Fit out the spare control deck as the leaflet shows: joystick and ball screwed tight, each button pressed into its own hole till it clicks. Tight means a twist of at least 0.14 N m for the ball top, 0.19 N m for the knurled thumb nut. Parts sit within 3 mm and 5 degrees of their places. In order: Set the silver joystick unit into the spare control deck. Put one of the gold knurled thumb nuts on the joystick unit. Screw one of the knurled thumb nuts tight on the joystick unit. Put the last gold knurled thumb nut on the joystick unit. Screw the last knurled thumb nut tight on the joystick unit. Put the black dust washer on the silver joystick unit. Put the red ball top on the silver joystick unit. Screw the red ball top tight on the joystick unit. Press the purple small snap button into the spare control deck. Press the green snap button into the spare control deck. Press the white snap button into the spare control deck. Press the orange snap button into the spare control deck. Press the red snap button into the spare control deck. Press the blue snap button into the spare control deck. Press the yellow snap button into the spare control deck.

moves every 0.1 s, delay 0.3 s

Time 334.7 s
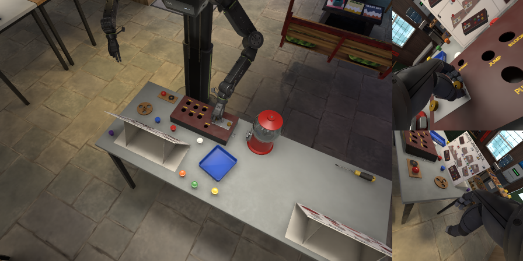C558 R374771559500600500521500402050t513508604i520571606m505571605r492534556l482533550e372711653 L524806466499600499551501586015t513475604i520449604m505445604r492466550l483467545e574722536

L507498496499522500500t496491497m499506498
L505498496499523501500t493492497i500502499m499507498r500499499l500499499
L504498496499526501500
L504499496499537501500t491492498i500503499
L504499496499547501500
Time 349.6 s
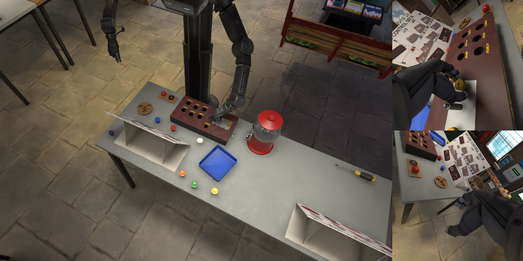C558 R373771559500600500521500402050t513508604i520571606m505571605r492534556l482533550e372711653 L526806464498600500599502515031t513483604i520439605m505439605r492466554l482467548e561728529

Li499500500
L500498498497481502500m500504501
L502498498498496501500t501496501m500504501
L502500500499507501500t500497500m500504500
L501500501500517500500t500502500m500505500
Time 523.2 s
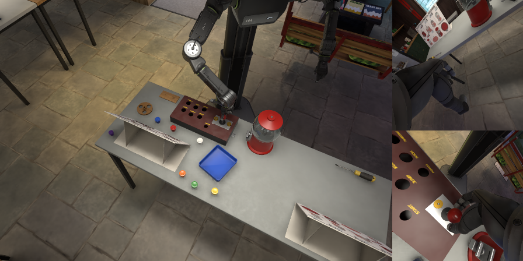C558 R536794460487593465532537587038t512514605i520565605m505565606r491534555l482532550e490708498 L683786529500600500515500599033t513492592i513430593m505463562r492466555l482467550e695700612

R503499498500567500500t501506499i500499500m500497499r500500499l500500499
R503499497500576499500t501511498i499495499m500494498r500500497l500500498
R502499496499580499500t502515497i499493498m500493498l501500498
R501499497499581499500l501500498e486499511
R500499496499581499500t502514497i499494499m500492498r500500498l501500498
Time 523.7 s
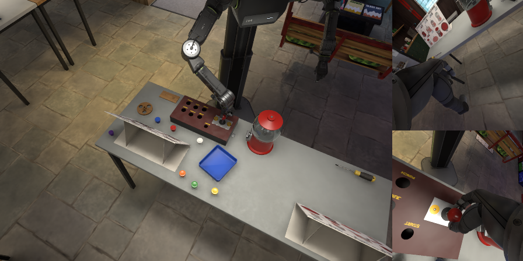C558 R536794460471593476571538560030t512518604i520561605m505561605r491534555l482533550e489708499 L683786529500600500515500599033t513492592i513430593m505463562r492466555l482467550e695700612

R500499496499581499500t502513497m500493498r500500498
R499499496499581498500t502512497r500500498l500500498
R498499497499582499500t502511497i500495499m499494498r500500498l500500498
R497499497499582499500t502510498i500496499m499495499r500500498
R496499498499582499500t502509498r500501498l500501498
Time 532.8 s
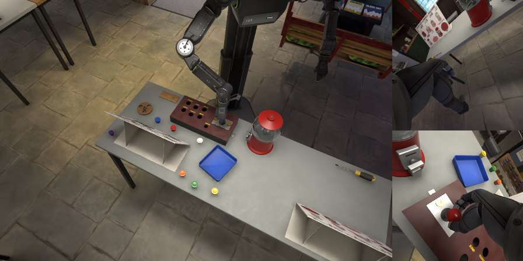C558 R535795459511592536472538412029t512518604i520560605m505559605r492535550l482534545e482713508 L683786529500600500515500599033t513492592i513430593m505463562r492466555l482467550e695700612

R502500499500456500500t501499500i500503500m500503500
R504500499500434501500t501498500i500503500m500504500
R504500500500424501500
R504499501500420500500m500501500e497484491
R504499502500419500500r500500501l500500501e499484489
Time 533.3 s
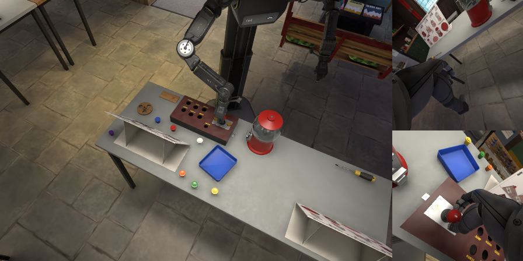C558 R535794459515593534465537414034t512515605i520562605m505562605r492534549l482534544e483715508 L683786529500600500515500599033t513492592i513430593m505463562r492466555l482467550e695700612

R504499503500419499500t501500500m500501500r500500502e502485488
R503499503500419499500i500501500m500501500l501498503
R502499504500418499500r500500502
R502499504500418499500l501499502
R501499506500418499500r500500502l500500502
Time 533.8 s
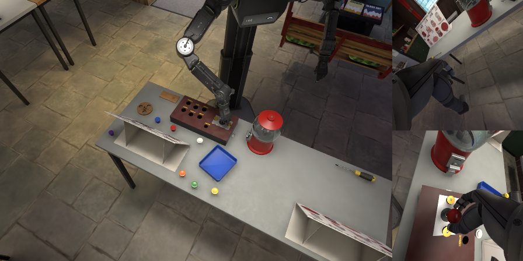C558 R536795459476592530556538427037t512514605i520563605m506564605r492534551l482534545e482709505 L683786529500600500515500599033t513492592i513430593m505463562r492466555l482467550e695700612

R501499506500419499500
R499499506500419499500r500500502
R499500506500418499500r500500502l500500501e515498488
R497500505500418500500e515496487
R497500504501422500500l500501501
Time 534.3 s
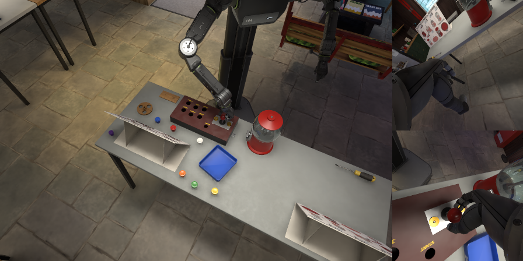C558 R536794460462592494591538515038t513514605i520564605m506565605r492534553l482532549e485707501 L683786529500600500515500599033t513492592i513430593m505463562r492466555l482467550e695700612

R497499503501442500500
hold
hold
hold
hold
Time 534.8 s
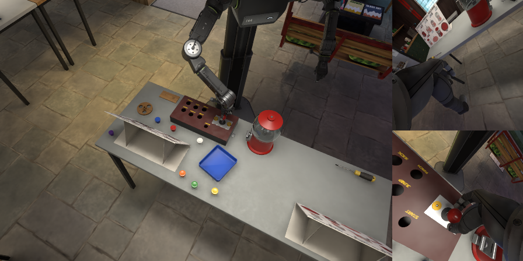C558 R536794460485593466540538584038t513514605i520564605m506565605r492534555l482533550e490707497 L683786529500600500515500599033t513492592i513430593m505463562r492466555l482467550e695700612

hold
R499500501500502500500t500503500i500498501m500498500
R499500500500508500500t500505500i500496501m500495500
R500500500499528500500t500505500i500496500
R502500499499550500500t500503500i499499500m500499500
R502500498500568500500t501507498i499498499m500499499r500500499l500500499
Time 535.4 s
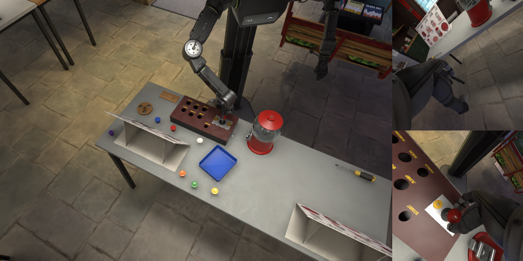C558 R536794460487593465533537587037t513515605i520564605m506564605r492534555l482533550e491706497 L683786529500600500515500599033t513492592i513430593m505463562r492466555l482467550e695700612

R502500497500576499500t501512497i499495499m500496499r500500497l500500498e489501508
R501500496500580499500t502514496i499493498m500494498l501500498
R501499496500581499500t503513497l501501498
R500499496500582499500t504514497i499492498m499494498r500500498l501501498
R500499496499581499500r500500498l500500498
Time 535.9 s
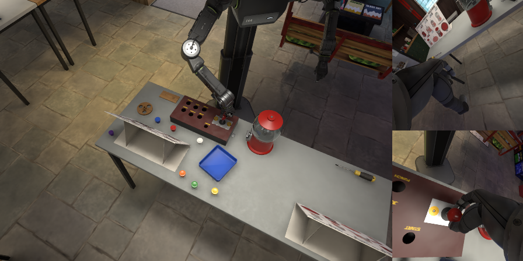C558 R536795460469593479577538552029t511519604i520561605m506561605r492534554l482533549e488708499 L683786529500600500515500599033t513492592i513430593m505463562r492466555l482467550e695700612

R499499496499581499500r500500498l500500498
R498498497499581499500r500500498l500500498
R497498497499582499500e493506510
R496498498499582499500t502513497i500493499m500495499r500500498l500500498
R496498498498582500500
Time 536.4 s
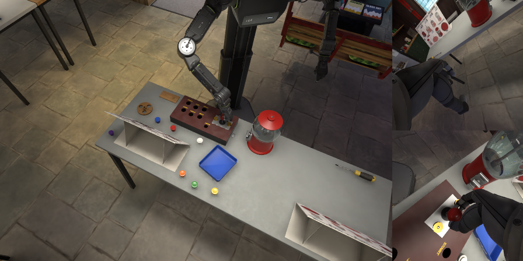C558 R536795459466592518582538458028t512520604i520560605m505559604r492534551l482534546e484708503 L683786529500600500515500599033t513492592i513430593m505463562r492466555l482467550e695700612

R495498499498582500500
R495498500498582501500i499493499r499501499l500501499
R495498500499577500500t502509498i499495499m500497499r500501499e508514504
R496499500499555501500t501503500i500498500m500499500r500500501l500500501
R497499499499526501500t501500500i500501500m500501500r500499501l500499501
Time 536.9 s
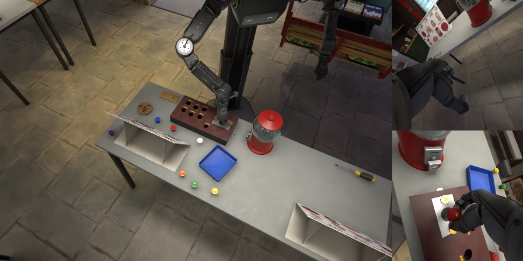C558 R535795459499592538502538408028t511519604i520560605m505560605r492534548l482534543e482712507 L683786529500600500515500599033t513492592i513430593m505463562r492466555l482467550e695700612

R500499498499487501500t501500500i500502500m500502500
R502499498500456500500t501500500i500503500m500502500
R503499499500434500500t501499500i500503500m500503500
R503500500500424500500e494484493
R503500501500420500500t500499499
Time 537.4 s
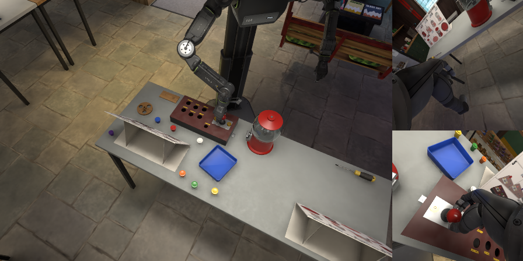C558 R535795459521593530447537424032t510516605i520561605m505560605r492534549l482534544e484715508 L683786529500600500515500599033t513492592i513430593m505463562r492466555l482467550e695700612

R503499502499419500500
R503499503499418500500t500499500r500500501l501500501
R503499503499418500500t501499500i500501500m500501500r500500502l501499502
R502499504499418500500r500501504l501499504
R502498504500419500500r500500504
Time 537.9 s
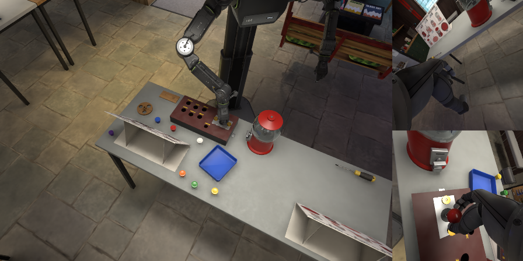C558 R536795459488593536530538412036t512515604i520563605m505563605r492534549l482534544e482710506 L683786529500600500515500599033t513492592i513430593m505463562r492466555l482467550e695700612

R501499505500419499500r500499503l500500503
R501498505501419499500r500500502l500500502
R499499505501418499500r500500502e515497487
R499499505500418500500l500500501e515497487
R497499505500418500500e515497487
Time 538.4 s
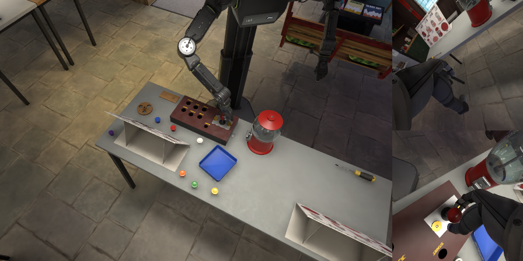C558 R536795460462592506591538485038t512514604i520564605m505564605r492533553l482533548e484707502 L683786529500600500515500599033t513492592i513430593m505463562r492466555l482467550e695700612

R496499504500423500500t500502500i500497500m500498500e514497488
R497499503501445500500t500504500i500495500m500496500e510498492
R498499502501474500500m500496500
R500500501501512500500t500500501i499500500m500501500
R501499499500544500500t500504500i499498500m500499500
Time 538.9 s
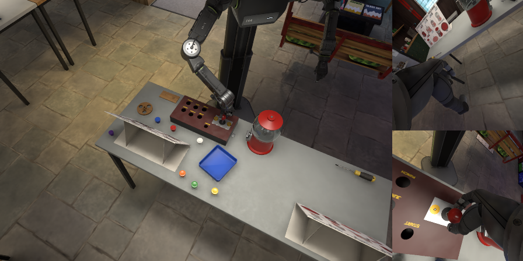C558 R536795460477592470557538573037t512514604i520564605m505564605r492533555l482533550e489706498 L683786529500600500515500599033t513492592i513430593m505463562r492466555l482467550e695700612

R502500498500566500500t501510498i499495499m500496499r500500498l500500498
R502500497500576500500t501514496i499493498m500493498l501500498e489501509
R502499496500580500500t502512497r500500497
R502499496500581499500t502513497i499492498m500492498l501501498
R501499496499581499500r500500498
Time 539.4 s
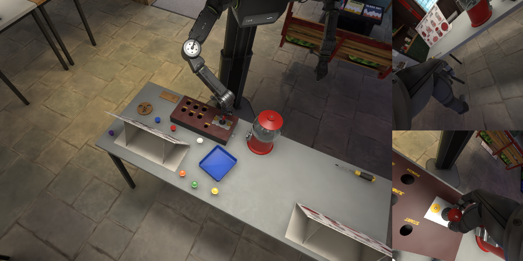C558 R536795460474593473564538566030t512519604i520560605m505561605r492533555l482533549e489707498 L683786529500600500515500599033t513492592i513430593m505463562r492466555l482467550e695700612

R500499495499581499500r500500498l500500498
R499498495499582499500i499492499r500500498l500500498
R498498496499582499500t506512498m499493498r500500498e491504510
R497498498499582499500t509509499i499493499m500497499r500500498l500500498e493506510
R497498500499582499500t512508499i499495499r500501498l500501498
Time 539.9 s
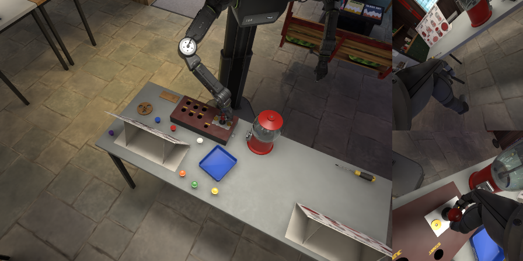C558 R536795460463592509589539476027t509520603i520560605m506560605r492533551l483533546e484707502 L683786529500600500515500599033t513492592i513430593m505463562r492466555l482467550e695700612

R497499502499582499500t512504500i499496499m500501500
R498499502498582500500t509503500i499497499m500502501
R498500502499582500500t509502500i499497499r499501500l500500501e507516505
R497500501499578501500t506502500m500501501r499501502l500500502
R497500501499558501500t504505499m500499499
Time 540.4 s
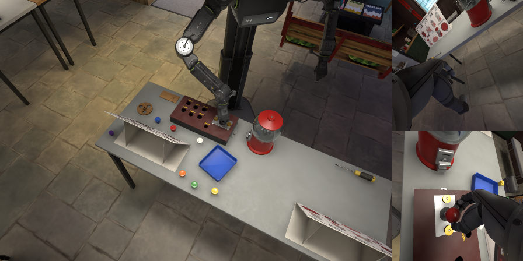C558 R535795459491592537522538410025t507521603i521560605m505558604r492534548l482534543e481710506 L682786529500600500515500599033t513492592i513430593m505463562r492466555l482467550e695700612

R497500501500535501500t503509499i499497500m500497499
Rt502512498i499496500m500495499r500501499l500500499
Rt504515497i499495499m500495499r500501498
Rt504513498l500501498
Rt504511498i499496499m499497499r500500498
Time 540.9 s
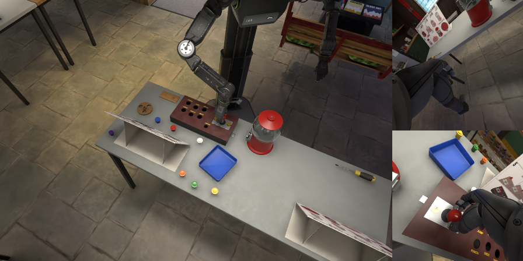C558 R535795459523593529443537426030t512517604i520559605m505560605r491535550l482534545e484715508 L683786529500600500515500599033t513492592i513430593m505463562r492466555l482467550e695700612

Rt503507499i499498500m500498500r500500499
Rt501503500i500499500m500499500r500500501l500499500
Rt500499500i500501500m500501500r500500501l500499501
Rt500499500i500501500m500501500
Rt500499500i500502500m500502500
Rt500498500i500503500m500503500
Rt501496500i500506500m500506500r500500501l501500501
hold
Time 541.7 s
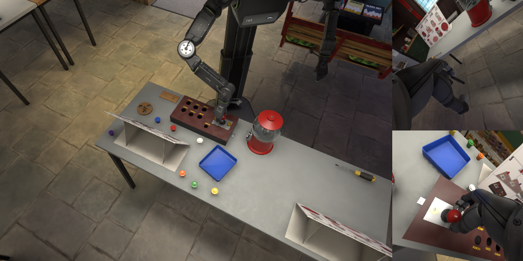C558 R535795459524593528440537429032t511515605i520560605m505560605r491536548l481534544e484715508 L683786529500600500515500599033t513492592i513430593m505463562r492466555l482467550e695700612

Rt501499500r500498503l501498503
Rr500498503
R500499501499496500500r500499502l501498503
R501500500500477500500r500500502l500500501
R502500500500454500500l500500501
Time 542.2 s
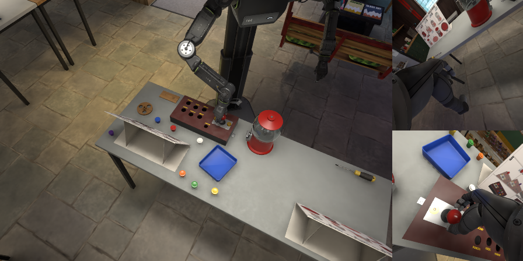C558 R535795459524593528440537429042t512512605i520566605m505566605r491535551l482533546e484715508 L683786529500600500515500599033t513492592i513430593m505463562r492466555l482467550e695700612

R503500500500436500500r500500502l500500501e493486495
R503499500500431500500t500503500i500497500m500497500r500500503l500501502
R501498499499449500500t500505500i500495500m500495500
R500499500499473500500t500506500i500495500m500495500
R499499500499494499500t500505500i500495500m500495500
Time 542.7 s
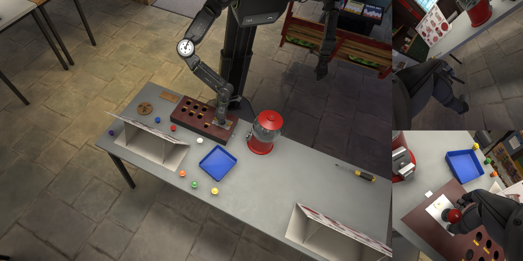C558 R536795459509593536477538410041t512512605i520566605m505566605r492534554l482532548e483714507 L683786529500600500515500599033t513492592i513430593m505463562r492466555l482467550e695700612

R499499501500505499500t500500499i500495500m500495500
R498499501500515499500i500495500m500495500
R497500501500524500500t500501500i500499500m500499500
R497500501500530500500t501512499i499496499m500497499r500500499
R497500502500533500500t502521496i499492498m500493497r500500497l501500498
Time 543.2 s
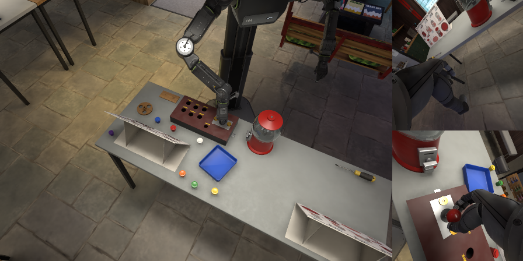C558 R536795459499593537504537407031t513516605i520559606m505559606r492534556l482533550e482711506 L683786529500600500515500599033t513492592i513430593m505463562r492466555l482467550e695700612

R498500502500534500500t503526492i499488496m500490495
R498500501500535500500
R497500501500535500500t507525492i498487496m499487495r500500498l501500498e505505500
R497499501500533500500t510524493r500500498
R497499501500525501500t513525493r500500498l500500498
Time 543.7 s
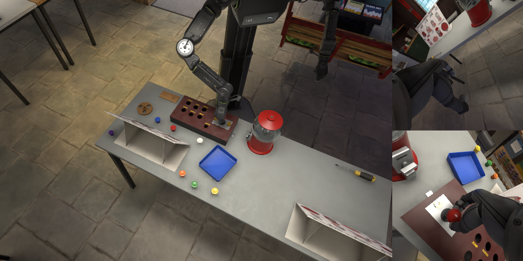C558 R535795459513593535468537413026t508519604i521558605m506559605r492534553l482533548e482713508 L683786529500600500515500599033t513492592i513430593m505463562r492466555l482467550e695700612

hold
Rt514525492r500500498l500500498
hold
Rt516526492i497487496m500489496r500500498l500501498
hold
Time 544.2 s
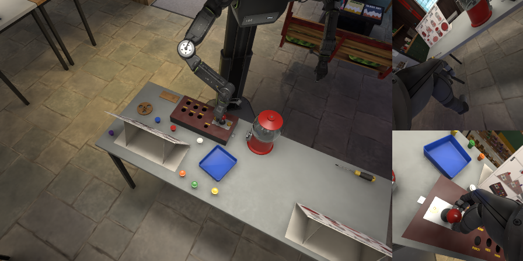C558 R535795459524593529441537429025t506519604i521557605m505557605r492534551l482533546e484715508 L683786529500600500515500599033t513492592i513430593m505463562r492466555l482467550e695700612

Rt513520495i497490497m500492497
Rt504507499i499497499m500497499l500499500
Rt499500500i500501500m500501500r500500501l500499501
Rt499499500i500501500
Rt500499500i500502500m500502500
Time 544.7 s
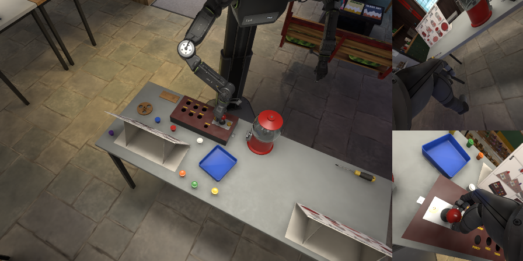C558 R535795459524593529440537429026t507519604i521557605m505557605r492534549l482534544e484715508 L683786529500600500515500599033t513492592i513430593m505463562r492466555l482467550e695700612

Rt501499500i500502500m500502500
Rt503495500i500506500m500506500r500500501l500500501
Rt506494500i499506500m500507500r500500503
Rt507495500i499505500m500505500r500500503l500500501
Rt505499500r500500503l500500503
R500500501500496499500i499501500r500500503
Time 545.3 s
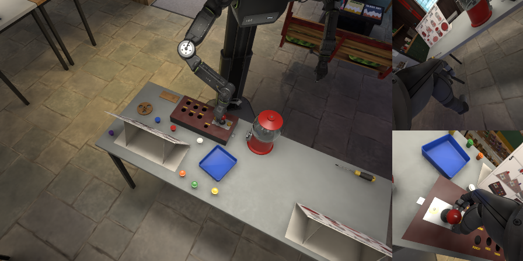C558 R535795459524593528439537430033t505515604i522561605m505561605r492534550l482533545e484715508 L683786529500600500515500599033t513492592i513430593m505463562r492466555l482467550e695700612

R501500500500477499500t501502500r500500502
R502500500500454500500r500500502l501500502
R503499499499436500500l501500502
R504499500499430500500t500503500i500497500m500498500e493485494
R502498500499449500500t500505500i500495500m500496500
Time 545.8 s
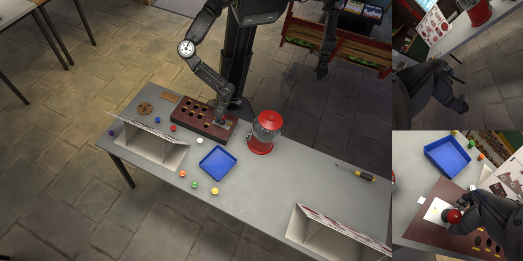C558 R535795459523593530443537427042t512512604i520566605m505566605r492534554l482533548e484715508 L683786529500600500515500599033t513492592i513430593m505463562r492466555l482467550e695700612

R501498500499473500500m500495500
R499499500500494500500t500504500i500495500m500496500
R498499500500505500500t500499500i500495500m500496500
R498499500500516500500i500495500m500496500
R497499500500524499500i500501500m500496500
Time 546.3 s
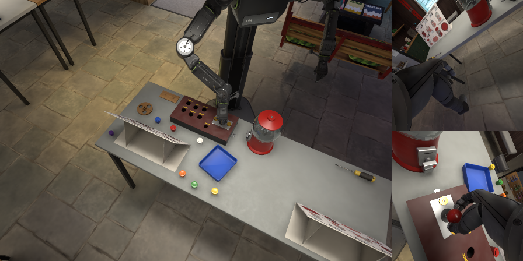C558 R536795459497593537506537407034t513516604i520562605m505562605r492534556l482533550e482711506 L683786529500600500515500599033t513492592i513430593m505463562r492466555l482467550e695700612

R497500501500530499500t500501500i500499500m499500500
R497500502500533500500t501510499i499495499m500497499r500500499l500500499
R498500503500534500500t501518497i499491498m500494498r500500497l500500498
R498500502500534500500t501511499i499494499m500496499
R497500502500534500500t503512498i499493498m500495498l501500498
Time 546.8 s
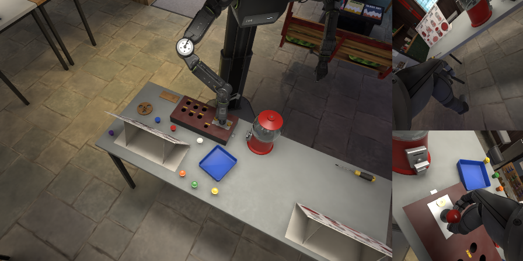C558 R535795459505593537488537408032t513514604i520559605m505558605r492534556l482533550e482712507 L683786529500600500515500599033t513492592i513430593m505463562r492466555l482467550e695700612

R497500502500533500500t506514497i499492498m500493498r500500498l501500498
R498500502500525500500t507517496i499491497m499492497r500500498
Rt509519495i498490497m499491497r500500498l500500498
Rt511521495i497489497m499490497r500500498l500500498
Rt512522494i497488497m500491497r500500498
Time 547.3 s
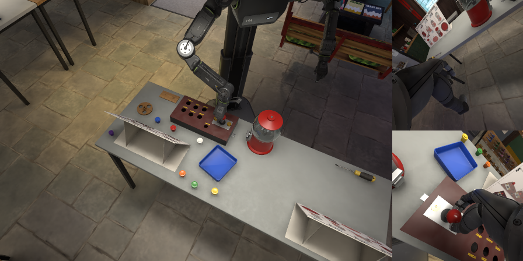C558 R535795459521593531449537422028t508517604i520557605m506558605r492533553l483533547e483715508 L683786529500600500515500599033t513492592i513430593m505463562r492466555l482467550e695700612

Rt513522494r500500498l500501498
Ri497488496
Rt511517496i498491497m500493497
Rt504506499i499497499m500498499l500499501
Rt500499500i500501500m500501500r500500501
Rt500499500i500501500m500501500
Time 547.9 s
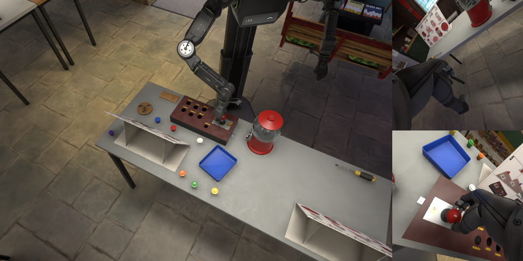C558 R535795459524593528440537429026t507518604i521557605m505557604r492533549l482534544e484716508 L683786529500600500515500599033t513492592i513430593m505463562r492466555l482467550e695700612

Rt501498500i500502500m500502500
Rt501498500i500502500m500502500
Rt502495500i500507500m500506500r500500501l500500501
Rt504491500i499511500m500512500r500500502
Rt505493501m500510501l500500501
Rt504496501r499501503l500500503
Rr499501503
Rt502501500l500500503
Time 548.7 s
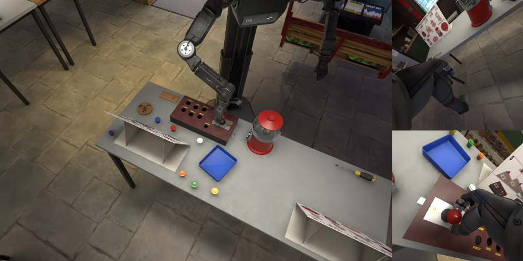C558 R535795459524593528440537429041t508511604i521565605m505565605r492533551l482533545e484716508 L683786529500600500515500599033t513492592i513430593m505463562r492466555l482467550e695700612

R499498501499498501500r500500502
R500493501497486502500e496492498
R501487501494473504500l500500501e491487498
R501484501491462505500
R501484501490457505500
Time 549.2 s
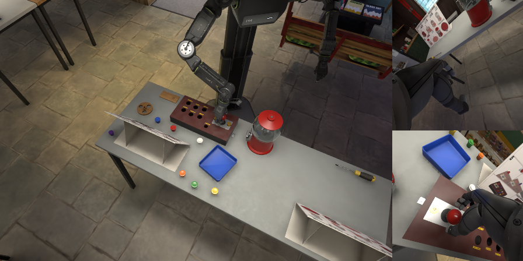C558 R535795459524593528440537429050t512508604i520570605m505571606r491534554l482533549e484716508 L683786529500600500515500599033t513492592i513430593m505463562r492466555l482467550e695700612

R502485502489455504500
R502487502488454502500
R501488503488454501500
R501488503488453499500
R500489503488454498500m501500500
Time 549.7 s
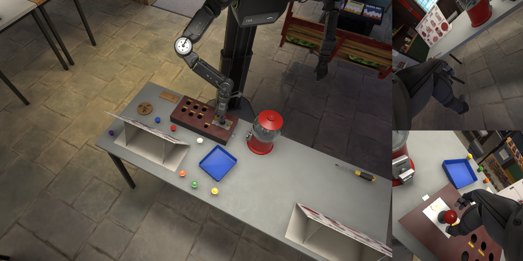C558 R535790459507597525475526407049t513508604i520570605m505571606r491534555l482533550e479711509 L683786529500600500515500599033t513492592i513430593m505463562r492466555l482467550e695700612

R500489503488454496500e482477507
R499490503489454495500e485476504
R499491503490456494500
R499493502493467495500
hold
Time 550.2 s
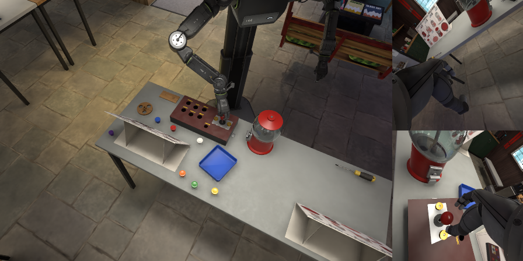C558 R536786459496599510535511407049t513508604i520570605m505571606r491534555l482533550e472704512 L683786529500600500515500599033t513492592i513430593m505463562r492466555l482467550e695700612

hold
R499499501
hold
hold
hold
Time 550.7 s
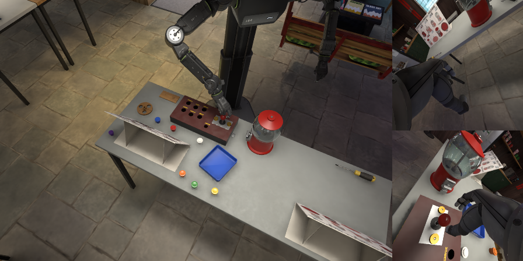C558 R535783459499600500570500428049t513508604i520570605m506571606r491534555l482533550e469698512 L683786529500600500515500599033t513492592i513430593m505463562r492466555l482467550e695700612

R500499501e499508506
Re498515512
Re498522517
Re498525520
Re500527522
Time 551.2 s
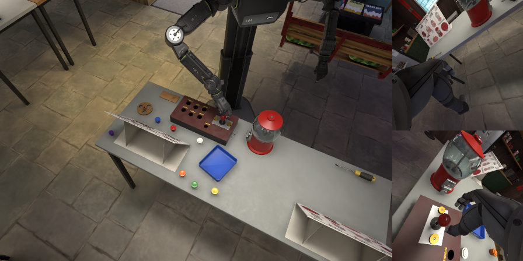C558 R536783459500600500570500429049t513508604i520570605m506571606r491534555l482533550e469698512 L683786529500600500515500599033t513492592i513430593m505463562r492466555l482467550e695700612

Re502529523
Re504531525
Re507534526
Re510537528
Re515540530
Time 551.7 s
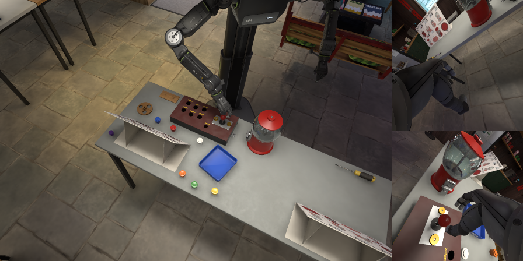C558 R536783459500600500570500429049t513508604i520570605m506571606r491534555l482533550e468707520 L683786529500600500515500599033t513492592i513430593m505463562r492466555l482467550e695700612

Re520543531
Re527545533
Re534547533
Re532539527
hold
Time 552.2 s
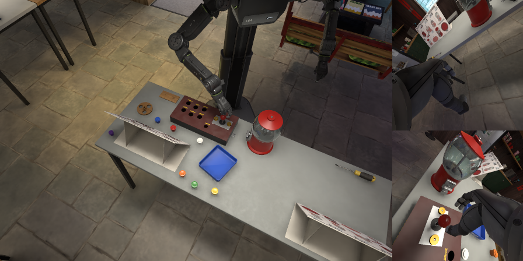C558 R536783459500600500570500429049t513508604i520570605m506571606r491534555l482533550e472721530 L683786529500600500515500599033t513492592i513430593m505463562r492466555l482467550e695700612

hold
hold
hold
hold
R499491501 L506495502500498500500
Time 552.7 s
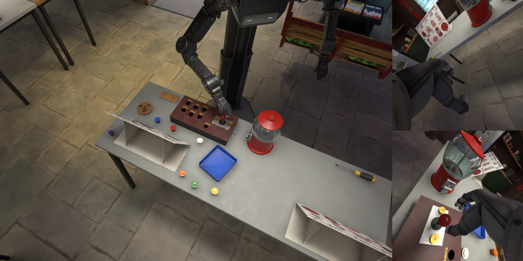C558 R536783459500600500570500429050t513508604i520570605m506571606r491534555l482533550e482734539 L683786529500600500515500599033t513492592i513430593m505463562r492466555l482467550e695700612

R500480501t500501500i500499500m500499500 L513490504500497500500
R500465500 L523482507500494500500
R500453500499501499500 L530476509500492500500e498482515
R499441501t500506500i500497500m500497499 L538469512500490500500e489489526
R498434502t500501500i500499500m500499500 L543464514500488500500e479501534
